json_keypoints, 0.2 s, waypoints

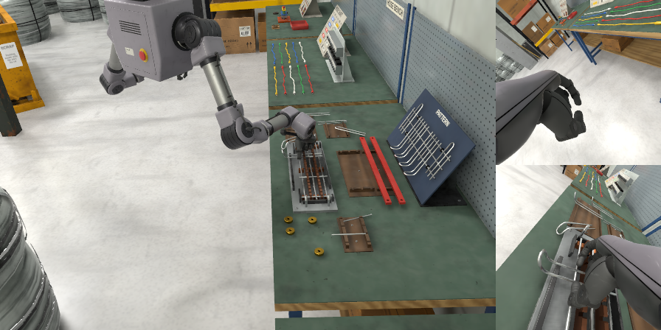R 368 -368 30, -7 6 -100, 87 50 -3, 18, tips 15 23 109, 23 69 110, 5 43 74, -11 40 66, -27 38 59. L 420 440 192, 0 0 -100, -86 -50 0, 2, tips 15 -34 108, 22 -59 109, 5 -43 74, -11 -40 66, -27 -38 60. Base. Camera -871 -1316 955, 60 61 -52, 68 -73 -7
{"right": {"points": [376.3, -375.3, 149.4, 351.6, -377.6, 30.5, 384.2, -358.9, 29.3], "thumb": [15.3, 23.3, 108.8], "index": [22.9, 68.6, 109.6], "middle": [5.0, 43.2, 74.1], "ring": [-11.3, 40.2, 65.7], "little": [-27.1, 37.8, 59.3]}, "left": {"points": [419.9, 439.7, 312.1, 410.4, 434.1, 192.1, 429.2, 445.0, 192.1], "thumb": [15.1, -34.3, 108.0], "index": [21.9, -58.8, 109.2], "middle": [5.0, -43.2, 74.0], "ring": [-11.3, -40.1, 65.7], "little": [-27.0, -37.6, 59.5]}, "base": [0.0, 0.0, 0.000]}

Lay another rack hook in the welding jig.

{"right": {"points": [376.3, -376.2, 166.9, 351.7, -378.6, 48.0, 384.2, -360.0, 46.8], "thumb": [14.9, 23.0, 108.8], "index": [23.3, 68.7, 109.6], "middle": [5.0, 43.3, 73.4], "ring": [-11.7, 40.3, 64.9], "little": [-27.1, 37.9, 59.3]}, "left": {"points": [419.9, 439.6, 312.1, 410.4, 433.9, 192.1, 429.2, 444.8, 192.1], "thumb": [15.2, -33.5, 108.0], "index": [21.6, -58.9, 109.1], "middle": [5.0, -43.3, 73.6], "ring": [-11.5, -40.5, 65.3], "little": [-27.0, -37.5, 59.6]}, "base": [0.0, -0.1, 0.000]}
